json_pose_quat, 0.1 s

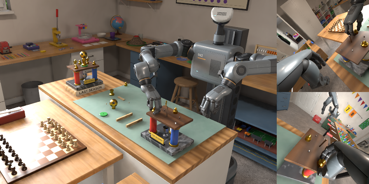R 645 24 173, 1 2 -100, 22 97 2, 30, tips 16 23 123, 26 70 125, 6 70 125, -13 40 66. L 581 312 252, 0 0 -100, -97 26 0, 35, tips 17 -21 123, 26 -72 124, 6 -72 124, -13 -40 66. Base. Camera 1520 833 799, -63 -67 -40, -73 68 2
{"right": {"position": [0.645, 0.024, 0.173], "rotation": [0.004, 0.111, 0.994, 0.011], "gripper": 0.030, "thumb": [0.016, 0.023, 0.123], "index": [0.026, 0.070, 0.125], "middle": [0.006, 0.070, 0.125], "ring": [-0.013, 0.040, 0.066]}, "left": {"position": [0.581, 0.312, 0.252], "rotation": [0.000, -0.608, 0.794, -0.001], "gripper": 0.035, "thumb": [0.017, -0.021, 0.123], "index": [0.026, -0.072, 0.124], "middle": [0.006, -0.072, 0.124], "ring": [-0.013, -0.040, 0.066]}, "base": [0.000, 0.000, 0.000]}

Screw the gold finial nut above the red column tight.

{"right": {"position": [0.645, 0.025, 0.174], "rotation": [0.001, -0.080, 0.997, 0.011], "thumb": [0.017, 0.023, 0.123], "index": [0.026, 0.070, 0.124], "middle": [0.006, 0.069, 0.125]}, "left": {"thumb": [0.018, -0.021, 0.123], "index": [0.026, -0.072, 0.125], "middle": [0.006, -0.073, 0.124], "ring": [-0.013, -0.041, 0.066]}}
